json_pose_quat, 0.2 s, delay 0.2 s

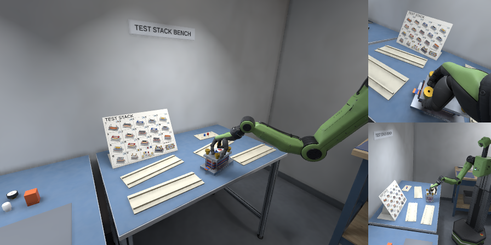R 634 -189 112, 16 27 -95, 86 -50 0, 38, tips 15 20 124, 20 72 125, 7 73 124, -10 42 60. Base. Camera 540 612 559, 31 -89 -32, -94 -33 1
{"arm": {"position": [0.634, -0.189, 0.112], "rotation": [0.079, -0.855, -0.492, -0.140], "gripper": 0.038, "thumb": [0.015, 0.020, 0.124], "index": [0.020, 0.072, 0.125], "middle": [0.007, 0.073, 0.124], "ring": [-0.010, 0.042, 0.060]}, "base": [0.000, 0.000, 0.000]}

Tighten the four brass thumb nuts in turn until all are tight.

{"arm": {"position": [0.634, -0.189, 0.115], "gripper": 0.036, "thumb": [0.015, 0.021, 0.124], "index": [0.023, 0.072, 0.125], "middle": [0.007, 0.072, 0.125], "ring": [-0.010, 0.040, 0.065]}, "base": [0.000, 0.000, -0.001]}
